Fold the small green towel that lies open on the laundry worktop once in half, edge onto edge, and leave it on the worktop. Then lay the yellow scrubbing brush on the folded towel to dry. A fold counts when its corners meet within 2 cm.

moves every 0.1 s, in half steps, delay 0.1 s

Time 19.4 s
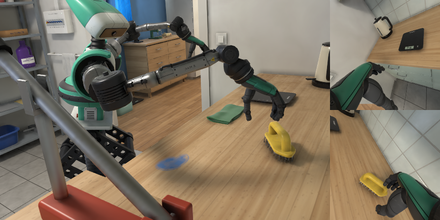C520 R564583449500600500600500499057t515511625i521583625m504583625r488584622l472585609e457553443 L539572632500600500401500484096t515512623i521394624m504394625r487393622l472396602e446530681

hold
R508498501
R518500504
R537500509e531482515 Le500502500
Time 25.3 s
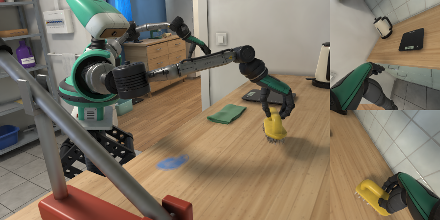C520 R578587463500600500599500490022t516528624i521566625m504564625r487562622l472562609e471548450 L539572632500600500401500484096t515512623i521394624m504394625r487393622l472396602e446530681

R471482607500520502500e505486508
R471482609500520502500e515478515
R471482607500522502500e524478520
R471486607500520502500e528476526
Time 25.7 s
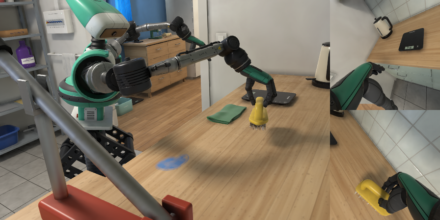C520 R572583484501600499597499476022t516528624i521566625m504564625r487562622l472562609e471546451 L539572632500600500401500484096t515512623i521394624m504394625r487393622l472396602e446530681

R471490607502520502500
R471498607502520500500
R471500609500522500500
R471504609500522502500
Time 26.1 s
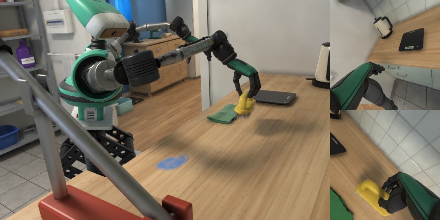C520 R567582506501600500592499462022t516528624i521566625m504564625r487562622l472562609e478541457 L539572632500600500401500484096t515512623i521394624m504394625r487393622l472396602e446530681

R471506609500520502500e547472560
R471506607500520502500e546472566
R472504603500520500500t498511497i500493498m501496499e544476571
R475514588500518500500e540490565
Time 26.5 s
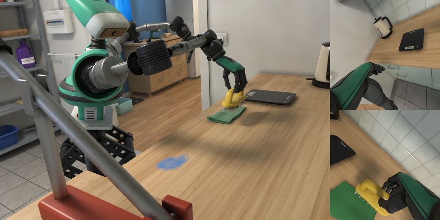C520 R561583527500600500586500449022t516528624i521566625m504564625r487562622l472562609e487536469 L539572632500600500401500484096t515512623i521394624m504394625r487393622l472396602e446530681

R482522570500512500500e530498552
R489526539500508502500e519504531
R495522514e509506513
R498512502e502504502
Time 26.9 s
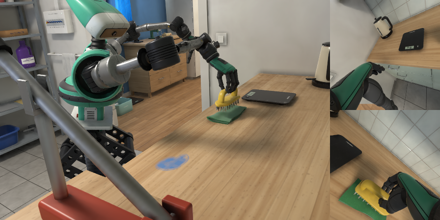C520 R558588539500600499581500442022t515528624i521565625m504564625r487563622l472562609e494536479 L539572632500600500401500484096t515512623i521394624m504394625r487393622l472396602e446530681

Re500500500
hold
hold
hold
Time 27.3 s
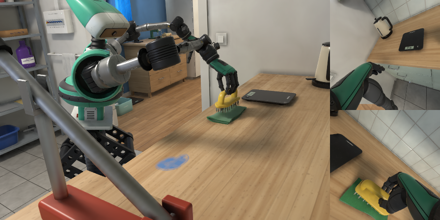C520 R558589540500600500581500442022t515528624i521565625m504564625r487563622l472562609e494536480 L539572632500600500401500484096t515512623i521394624m504394625r487393622l472396602e446530681

hold
R500506500
R500514500
R498522500502498498500
R498524500
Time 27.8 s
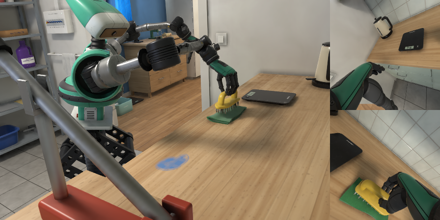C520 R558590540500600500581500442022t515528624i521565625m504564625r487563622l472562609e494536480 L539572632500600500401500484096t515512623i521394624m504394625r487393622l472396602e446530681

R500520500
R500512500
R500506500
hold
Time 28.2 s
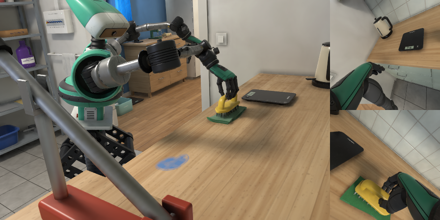C520 R558594540501600500582499443021t515528624i521565625m504564625r487563622l472562609e494538479 L539572632500600500401500484096t515512623i521394624m504394625r487393622l472396602e446530681

hold
R500500500
Rt500512497i499494498r501499500
hold
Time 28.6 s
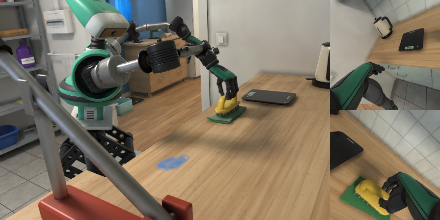C520 R558594540501600500582499442021t515528624i521565625m504564625r487563622l472562609e494538479 L539572632500600500401500484096t515512623i521394624m504394625r487393622l472396602e446530681

hold
Rt500510498i500495499m500497499r500499500
Rt500504499i500498499m500499499
Rt500499500i500501500m500501500r500501500
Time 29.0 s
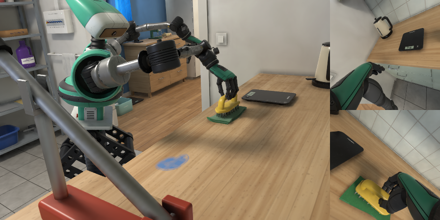C520 R558594540501600500582499443022t515528624i520565625m504564625r488563622l472562609e494538479 L539572632500600500401500484096t515512623i521394624m504394625r487393622l472396602e446530681

Rt500499500i500501500m500501500l500501500
Rt500499500i500502500m500502500r500502500l500503500
Rt500498500i500502500m500503500r500503500l500504500
Rt500496500i500504500m500504500r500504500l500504500
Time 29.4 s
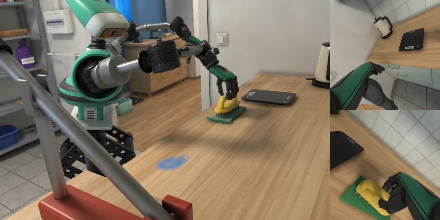C520 R558594540501600500582500443026t515526624i520567625m504566625r488565622l472564609e494538479 L539572632500600500401500484096t515512623i521394624m504394625r487393622l472396602e446530681

Rt500497500i500502500
Rm500503500r500505500l500505500
Rl500507500
Rt500499500i501502500m500502500r500504499l501507500
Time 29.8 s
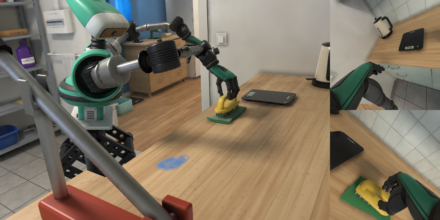C520 R558594540501600500582500443032t515523624i520570625m504570625r488570622l472569609e494538479 L539572632500600500401500484096t515512623i521394624m504394625r487393622l472396602e446530681

R500496500t500493500i501508500m500507500r500508499l501510500
R500492500t500491500i500510501m500509500r500509500l500510500
R500480500498502502500
R498470500
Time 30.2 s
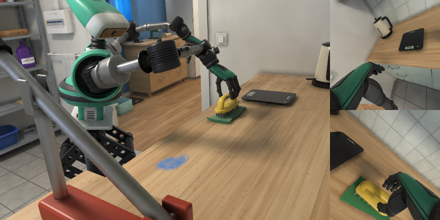C520 R558593540501600500582500442047t515516624i521578625m504578625r488579622l472581609e494538479 L539572632500600500401500484096t515512623i521394624m504394625r487393622l472396602e446530681

R494452502i500501500
R488436501
R484420501
R480416502e486462501
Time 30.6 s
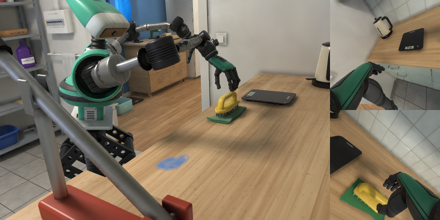C520 R556583540500600500581500442051t515514624i521580626m504580625r488580622l472583609e494535480 L539572632500600500401500484096t515512623i521394624m504394625r487393622l472396602e446530681

R482426503
R486444503
R492472501
R498488500
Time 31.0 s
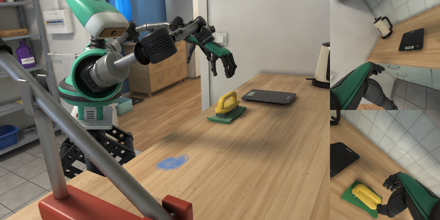C520 R553570540500600500581500442051t515514624i521580626m504580625r488580622l472583609e491529480 L538572632500600500401500484096t515512623i521394624m504394625r487393622l472396602e446530681

R500498500
hold
hold
hold
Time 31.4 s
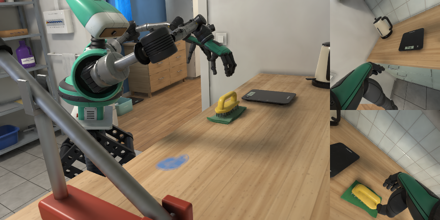C520 R553569540500600500581500442051t515514624i521580626m504580625r488580622l472583609e491529480 L539572632500600500401500484096t515512623i521394624m504394625r487393622l472396602e446530681

hold
hold
hold
hold
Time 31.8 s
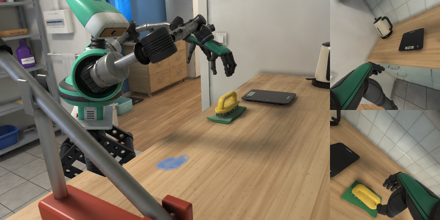C520 R553569541500600500581500442051t515514624i521580626m504580625r488580622l472583609e491529480 L539572632500600500401500484096t515512623i521394624m504394625r487393622l472396602e446530681

hold
hold
hold
hold
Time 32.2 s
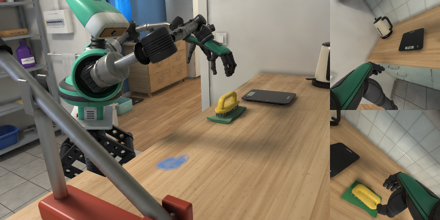C520 R553569541500600500581500442051t515514624i521580626m504580625r488580622l472583609e491529480 L539572632500600500401500484096t515512623i521394624m504394625r487393622l472396602e446530681

done
